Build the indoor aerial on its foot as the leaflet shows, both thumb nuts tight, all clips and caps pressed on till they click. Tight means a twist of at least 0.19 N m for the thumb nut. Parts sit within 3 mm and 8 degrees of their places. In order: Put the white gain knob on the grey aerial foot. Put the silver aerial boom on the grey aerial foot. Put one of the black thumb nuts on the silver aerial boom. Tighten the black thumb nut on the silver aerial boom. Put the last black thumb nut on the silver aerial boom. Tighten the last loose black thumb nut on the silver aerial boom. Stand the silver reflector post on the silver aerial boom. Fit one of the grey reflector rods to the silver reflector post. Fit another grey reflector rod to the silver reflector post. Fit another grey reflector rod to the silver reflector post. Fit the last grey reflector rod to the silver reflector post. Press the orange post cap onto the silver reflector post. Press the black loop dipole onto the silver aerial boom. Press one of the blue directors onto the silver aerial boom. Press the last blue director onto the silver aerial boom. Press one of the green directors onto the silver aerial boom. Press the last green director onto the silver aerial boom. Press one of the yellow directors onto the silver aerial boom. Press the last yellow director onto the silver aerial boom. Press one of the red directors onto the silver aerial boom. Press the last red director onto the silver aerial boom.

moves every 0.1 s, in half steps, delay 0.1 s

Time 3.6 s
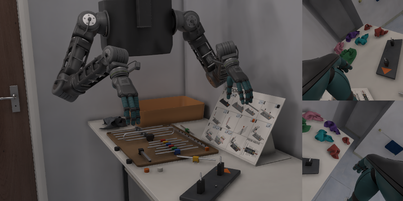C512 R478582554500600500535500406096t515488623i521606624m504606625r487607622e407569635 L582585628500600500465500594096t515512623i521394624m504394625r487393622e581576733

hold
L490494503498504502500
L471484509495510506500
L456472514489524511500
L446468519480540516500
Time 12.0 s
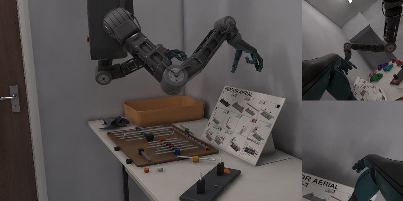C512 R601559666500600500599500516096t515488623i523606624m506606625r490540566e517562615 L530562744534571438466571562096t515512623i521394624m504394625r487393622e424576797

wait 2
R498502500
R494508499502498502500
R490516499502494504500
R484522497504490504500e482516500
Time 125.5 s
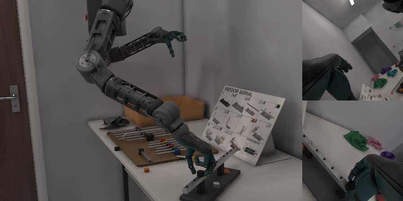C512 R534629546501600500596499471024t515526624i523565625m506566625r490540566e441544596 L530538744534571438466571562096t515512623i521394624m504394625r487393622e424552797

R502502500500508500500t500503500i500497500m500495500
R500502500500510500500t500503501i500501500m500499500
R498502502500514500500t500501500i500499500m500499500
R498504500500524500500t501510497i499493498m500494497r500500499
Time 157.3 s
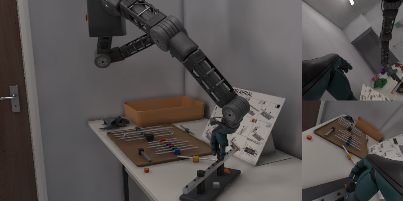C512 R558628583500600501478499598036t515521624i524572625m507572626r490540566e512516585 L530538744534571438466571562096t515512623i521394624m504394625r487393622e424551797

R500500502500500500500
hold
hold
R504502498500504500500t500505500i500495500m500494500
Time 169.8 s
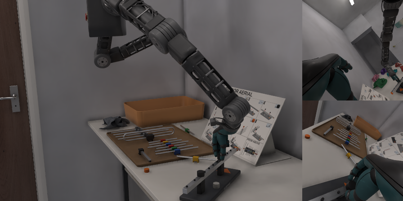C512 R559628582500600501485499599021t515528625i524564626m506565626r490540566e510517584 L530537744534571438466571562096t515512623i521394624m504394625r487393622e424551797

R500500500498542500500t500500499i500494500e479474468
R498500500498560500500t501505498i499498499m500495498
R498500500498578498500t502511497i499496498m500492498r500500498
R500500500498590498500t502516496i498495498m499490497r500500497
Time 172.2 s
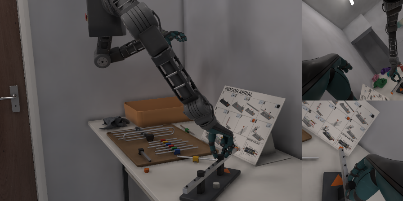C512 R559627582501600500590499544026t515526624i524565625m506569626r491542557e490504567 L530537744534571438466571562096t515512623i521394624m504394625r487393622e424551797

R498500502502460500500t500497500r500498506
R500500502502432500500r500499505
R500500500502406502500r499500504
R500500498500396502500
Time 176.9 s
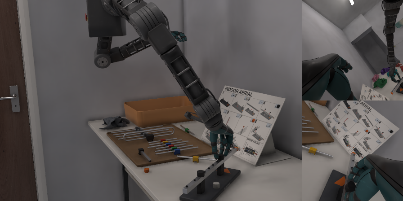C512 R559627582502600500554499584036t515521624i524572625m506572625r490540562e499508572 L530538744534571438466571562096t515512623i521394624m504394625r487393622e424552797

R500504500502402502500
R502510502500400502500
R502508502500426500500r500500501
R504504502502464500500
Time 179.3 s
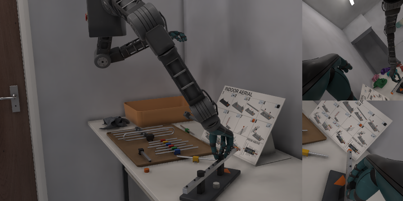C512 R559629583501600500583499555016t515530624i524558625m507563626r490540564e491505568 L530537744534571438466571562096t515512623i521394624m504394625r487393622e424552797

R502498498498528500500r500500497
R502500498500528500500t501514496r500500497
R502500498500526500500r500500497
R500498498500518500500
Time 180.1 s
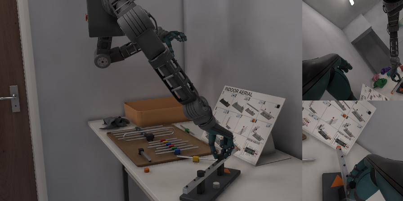C512 R559629583501600500595499532016t515530624i524558625m507563626r490541557e485507566 L530537744534571438466571562096t515512623i521394624m504394625r487393622e424552797

R500496498500494500500t500501500i500499500m500499500
R500494498500484500500t500498500i500502500m500502500
R500494498500474500500t500496500i500503500m500503500
R498494498500468500500t500493500i501510500m500508499r500499502
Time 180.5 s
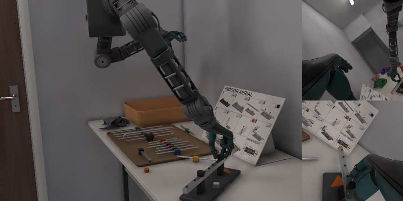C512 R559628583501600500591499542021t515527625i524560625m507565627r490541557e489505567 L530537744534571438466571562096t515512623i521394624m504394625r487393622e424552797

R498496498502468500500t500491500i501513500m500508499r500499505
R498500500502458500500t500496500i499510500m500505499r500499506
R498500502502430500500i499504500r500500505
R500500502500404502500t500501500i499500500r500500503
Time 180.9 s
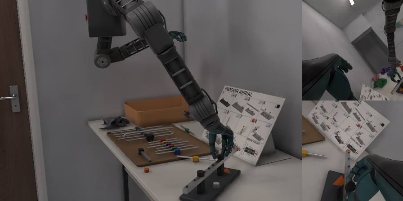C512 R559627583502600501571498571037t515521625i524573625m507573625r490540564e495505569 L530538744534571438466571562096t515512623i521394624m504394625r487393622e424552797

R500500498500394502500t500501500m500499500r500500502
R500504498500392502500
R500508500502394502500
R504508502502410502500
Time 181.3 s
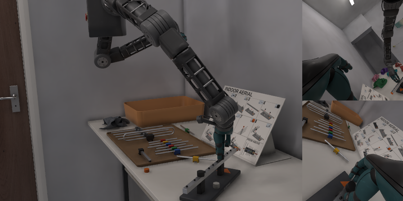C512 R559628582501600501493499600036t515521625i524572625m507572625r490540566e507514580 L530538744534571438466571562096t515512623i521394624m504394625r487393622e424552797

R504504502502448502500
R500502502
hold
hold
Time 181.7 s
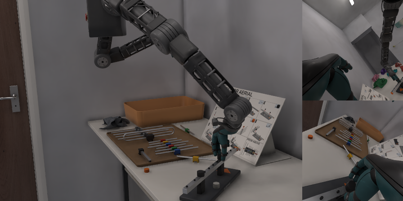C512 R559628582500600501479499598036t515521625i524572625m507572625r490540566e512519586 L530538744534571438466571562096t515512623i521394624m504394625r487393622e424552797

R500502502500504498500t500506500i500495500m500495500
R500502500500506498500
R498500498500508500500t500506500i500495500m500494500
R500500500500510500500t500505500i500495500m500494500
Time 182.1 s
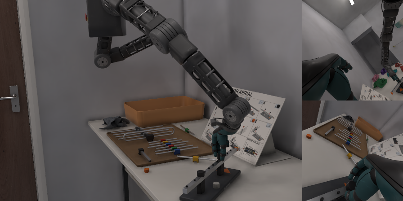C512 R559629583500600501482499598025t515527625i524567625m507566625r490540566e511518585 L530538744534571438466571562096t515512623i521394624m504394625r487393622e424552797

R500500500500516500500t500505500i500495500m500494500
R500500500500524500500t500500499i500494500m500497500
R498500500498538500500i500494500m499500499e481476470
R498500500498556500500i500494500
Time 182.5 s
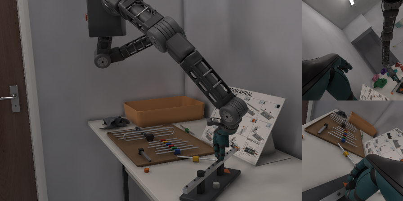C512 R559629583501600501505499600020t515527624i524560626m506564626r490540566e508515581 L530537744534571438466571562096t515512623i521394624m504394625r487393622e424552797

R498500500500572500500t501507499i499499499m500496499
R500500500500584498500t501512498i499497498m500493498r500501498
R502500500498590498500t501517496i498494497m500490497r500500497
R502498500498588498500m499490496r500500497
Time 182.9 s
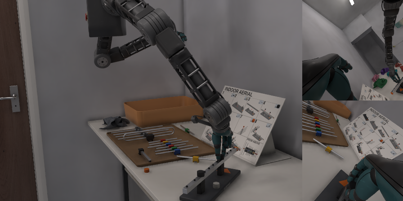C512 R559629583501600500562499579016t516530624i524559625m507563626r490540563e498508571 L530538744534571438466571562096t515512623i521394624m504394625r487393622e424551797

R502498500500576498500r500500497
R502498498500564498500r500500497
R502498498498556500500t500511497i499496499m500491497r500500497
R502498498498536500500t500510497m500492497r500500497
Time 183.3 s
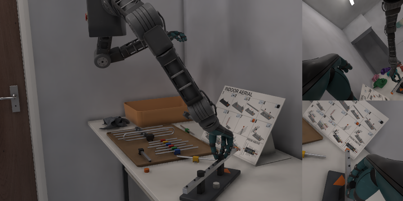C512 R559629583501600500590499543016t515530624i523559625m506564626r490540559e490505567 L530537745534571438466571562096t515512623i521394624m504394625r487393622e424551797

R500498496500514500500r500501497
hold
Rt500511497m500491496
Rt500510497m500492497r500501499
R500498498498498500500t500504499i500498499m500497499r500501500
R500496498498492500500t500499500i500501500m500501500r500500501
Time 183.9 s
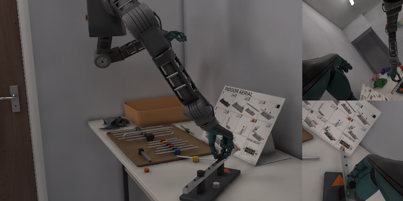C512 R559629583501600500591499541017t515530624i523559625m506564626r490542557e489505567 L530537745534571438466571562096t515512623i521394624m504394625r487393622e424551797

R500494498500472500500t500497500i500503500m500503500r500499501
R500492498502450500500t500495500i500505500m500504500
R500494498502430500500t500491500i500511500m500508499r500499503
R498500500502412502500t500493500m500506499r500499506
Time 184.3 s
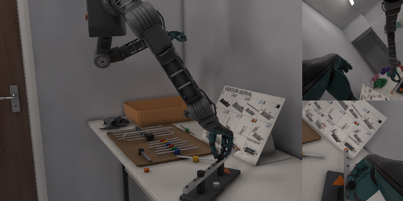C512 R559627582502600500578499563025t516526624i524564625m506568626r490541558e494505569 L530537744534571438466571562096t515512623i521394624m504394625r487393622e424551797

R498502500502402502500t500497500i500506500m500503499r500499506
R500500500500400502500i500501500r500500505
R500504500500402502500
R500508500502402502500
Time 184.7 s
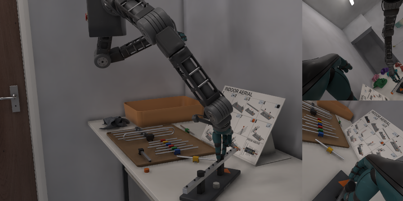C512 R559628582501600500510500599036t516521624i524572626m506572625r490540565e506513578 L530538744534571438466571562096t515512623i521394624m504394625r487393622e424551797

R502508502502430502500
R502504502502468500500
R498502500500492500500
hold
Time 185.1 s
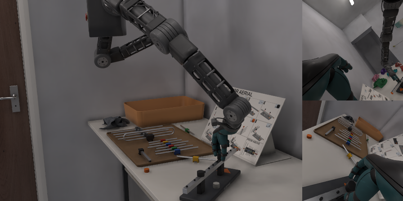C512 R559628582501600501479499598036t516521624i524572626m506572625r490540566e512519586 L530537744534571438466571562096t515512623i521394624m504394625r487393622e424551797

hold
R502498502500504500500t499502500i500497500m500498500
R502496500500506500500t499505500i500495500m500496500
R502496498500508500500i500494500m500496500
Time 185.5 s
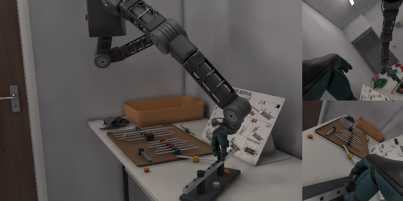C512 R559628583500600501480499598034t515522624i524570626m506571625r490540566e511518585 L530538744534571438466571562096t515512623i521394624m504394625r487393622e424551797

R500498500500510500500t500505500i500494500m500496500
R500500500500516500500t500504500i500494500m500496500
R500500500500524500500t500504500i500494500m500496500
R498502502500540500500t500504500i500494500m500496500
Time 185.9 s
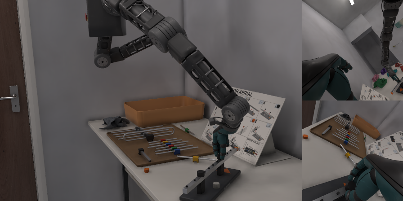C512 R559628582501600501490499599022t515528624i524563626m506566625r490540566e509516582 L530538744534571438466571562096t515512623i521394624m504394625r487393622e424551797

R498502502498560500500t501500500i500500499m500496501
R498502502498578500500m500496500
R498502502500592498500t501507498i499495499m500498499
R500502500500596498500t501514496i499491498m500496497r500500497
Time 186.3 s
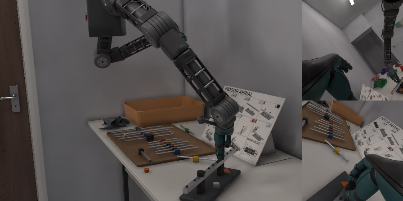C512 R559628583501600501544499590020t514527625i524561625m506563626r490540566e499509573 L530537744534571438466571562096t515512623i521394624m504394625r487393622e424551797

R498500500498594498500t502519495i498490498m499494497
R500500500498570500500t503517495m499493497r500500497
R500500500500546500500r500500497
R500500500500532498500t504515496
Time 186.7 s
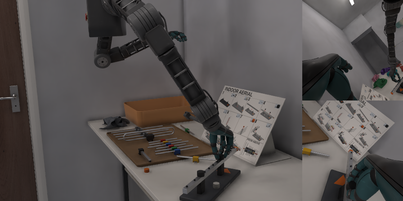C512 R559628583501600500581499558017t513530624i524560626m506563625r490540562e492505568 L530538744534571438466571562096t515512623i521394624m504394625r487393622e424551797

R500500500500528498500t504511498i499493498m500495498r500500497
R502502500498528500500r500500497
R502502502498530500500t504513497i499492497
R500502500500524500500t502511497i499493497r500501498
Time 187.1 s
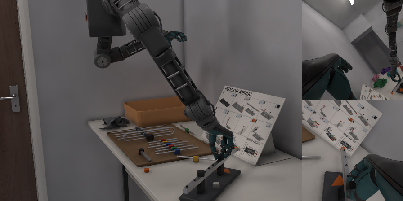C512 R559628583501600499593499536017t514529625i524559626m506563625r490540558e487506566 L530537744534571438466571562096t515512623i521394624m504394625r487393622e424551797

R498502500500512500500t502512497
Rt503513497i498492498
R500500500t503511497i498493498r499501499
Rt503512497i498492498
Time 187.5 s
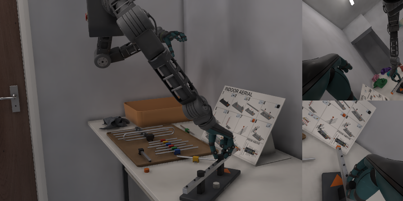C512 R559629583501600499595499531017t514530624i524560626m506563625r490541557e484507566 L530537744534571438466571562096t515512623i521394624m504394625r487393622e424551797

Rt502507499i499496499m500497499
R500498500500496500500t500501500i500499500m500499500r501499501
R500498500500490500500t500498500i500502500m500502500
R500496500500478500500t500496500i500504500m500504500
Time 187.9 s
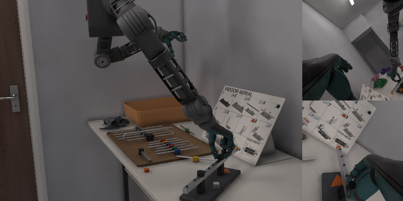C512 R559628583501600499594499533019t513528625i524560626m506564625r490541557e486506566 L530538744534571438466571562096t515512623i521394624m504394625r487393622e424551797

R500496500502470500500t501492499i500511499m500509499r500500502
R500494498502468500500t501494500i500511500m500509500r500499505
R496498500500466500500i500507500m500504500r500499506
R498498500500444500500t501500500r500499505
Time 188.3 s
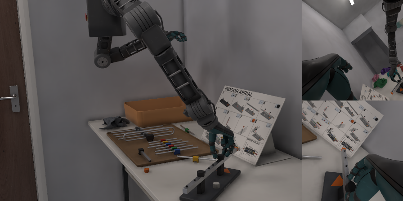C512 R559627583502600500585499552036t514521624i524571626m506573625r491540561e491504567 L530537744534571438466571562096t515512623i521394624m504394625r487393622e424551797

R500498500502416500500r499500504
R502498498502398502500
R500500498500392502500m500499500
R500502498500392502500e572546563
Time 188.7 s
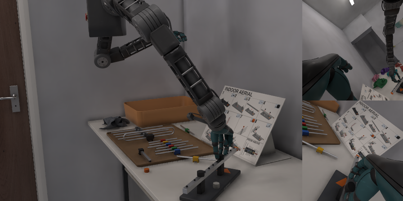C512 R559627583502600501530499595036t515522624i524572626m506572625r490540566e502510574 L530538744534571438466571562096t515512623i521394624m504394625r487393622e424551797

R502506498502396502500
R506504501502428500500
R502504504
R498502500500494502500
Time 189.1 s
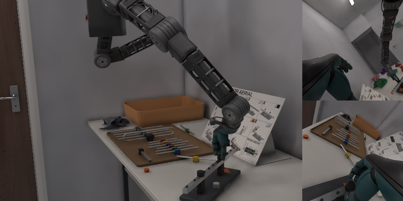C512 R560628583501600501479499598035t515522624i524572626m506572625r490540566e512518585 L530537745535571438466571562096t515512623i521394624m504394625r487393622e424551797

hold
R502500502500500500500
hold
hold
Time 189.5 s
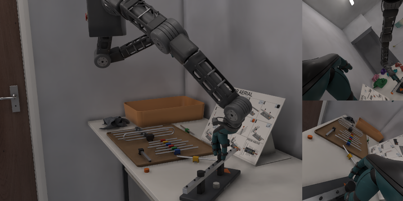C512 R559628582500600501479499598035t515522624i524572626m506572625r490540566e512518586 L530538744534571438466571562096t515512623i521394624m504394625r487393622e424551797

R500504502500504500500t500503500i499494499m500497500
R500506502500506500500t500505500i499493499m500496500
R498506500500508500500i500494500m500496500
R500502500500510500500t500504500i500496500m500496500
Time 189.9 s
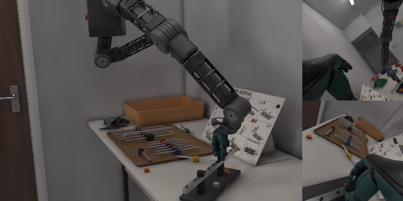C512 R559629583500600501481499598027t515525624i523566625m506569625r490540566e512518586 L530538744534571438466571562096t515512623i521394624m504394625r487393622e424551797

R500500500500514500500t500504500i500496500m500496500
R500500500500522500500t500504500i500495500m501496500
R498500500498540498500t500499500i500495500m501496500
R498500500498556498500i500501500m500495500
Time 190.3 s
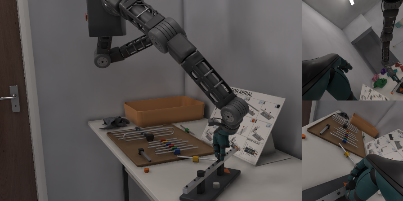C512 R559629583501600501500499600020t515527625i524561626m507564625r490540566e508516581 L530537744534571438466571562096t515512623i521394624m504394625r487393622e424551797

R498500500500572500500t501507498i499498499m500499499
R500500500500584500500t501514497i499495498m499496498r500500497
R498500500498590498500t502518496i499492498m499494497
R500498502498588498500t502516496m499492497r500500497
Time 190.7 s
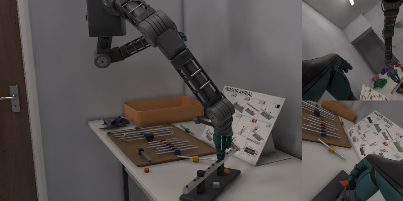C512 R559629583501600500548499588018t514530624i524561625m506564625r490540564e498508572 L530538744534571438466571562096t515512623i521394624m504394625r487393622e424551797

R502498502500576498500i499492498m500491497r500500497
R502498500500566498500
R502498500500556500500r500501497
R500498500500536500500
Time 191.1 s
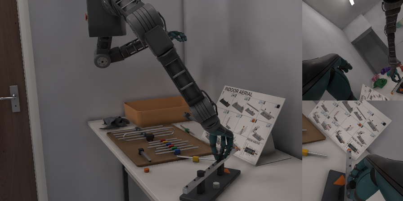C512 R559629583501600500586499551017t514530624i524559625m506564626r490540560e490505567 L530538744534571438466571562096t515512623i521394624m504394625r487393622e424551797

Rr500501497
hold
hold
Rt503515495r500501498
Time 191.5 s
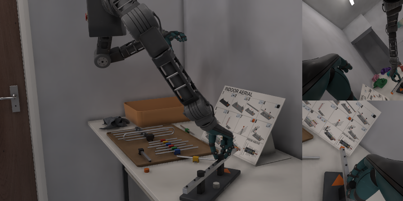C512 R559629583501600500591499541016t514530624i524559625m506564626r490542556e488506567 L530537744534571438466571562096t515512623i521394624m504394625r487393622e424551797

hold
R500498498
R500496496
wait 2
R500496498498498500500t502512497i498494498m500493497r500501500
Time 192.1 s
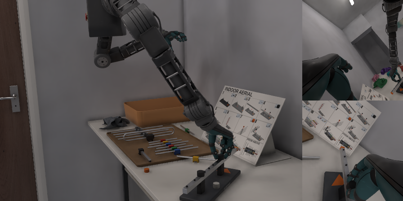C512 R559629583501600500591499542016t515530624i524560625m506564626r490542556e488506567 L530537745534571438466571562096t515512623i521394624m504394625r487393622e424551797

R500492498498490500500t501504499i499498499m500497499r500501500
R500490498500468500500t500499500i500501500m500501500r500499500
R500490498502446500500t500497500i500502500m500503500r500499500
R500494498502426502500t499495500i500504500m500505500
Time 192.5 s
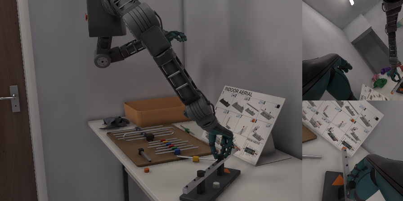C512 R559628582502600500583498555020t515529624i524562626m507565626r490542556e492505568 L530538744534571438466571562096t515512623i521394624m504394625r487393622e424551797

R498498498500410502500t499491500i500512500m500507500r500499504
R498500500500402502500t500495500i500511499r500499505
R498502498502402502500i500506499m500502499r500499505
R500506500502402502500i499500500r500499506
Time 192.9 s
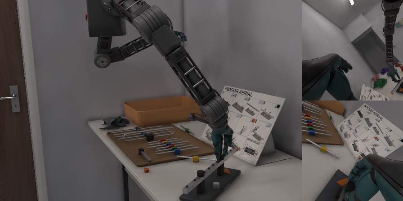C512 R559627582501600501525499597036t515522624i524573625m507572626r490541560e502511575 L530538744534571438466571562096t515512623i521394624m504394625r487393622e424551797

R502510502502406502500r500499505
R502508502502436502500i500499500
Rr500500502
hold
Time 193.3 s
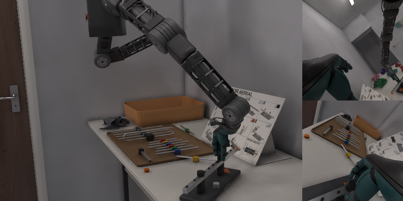C512 R559628582500600502479499598035t515522624i524572625m507572625r490540565e511519586 L530537745535571438466571562096t515512623i521394624m504394625r487393622e424551797

hold
hold
hold
R500502502
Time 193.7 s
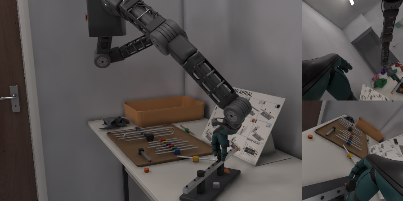C512 R559628582500600501479499598035t515522624i524572625m507572625r490540566e511519586 L530538744534571438466571562096t515512623i521394624m504394625r487393622e424551797

R500502502500498500500
R500502502
hold
hold
R500500500500504500500t500505500i500496500m500496500
